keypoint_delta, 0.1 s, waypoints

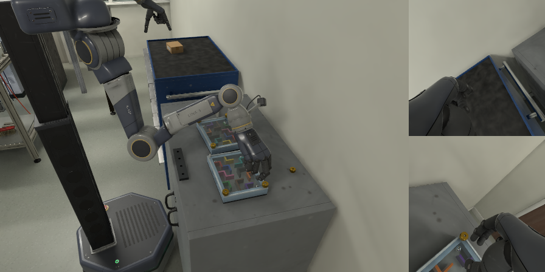R 152 557 570, -1 100 0, 58 0 -81, 31, tips 15 24 125, 24 70 126, 7 70 126, -10 40 66, -22 39 59. L -221 341 1309, 0 100 0, -94 0 -33, 71, tips 15 12 123, 15 -104 124, 6 -44 74, -10 -41 66, -21 -39 60. Base. Camera 643, 0 60 80, 100 0 0

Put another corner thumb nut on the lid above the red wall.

R538500520493501500511501503t500500500i500501500m500500500r500500500l500500500 L499500500505500502496500499t500500501i500498500m500500500r500500500l500500500 B500500500
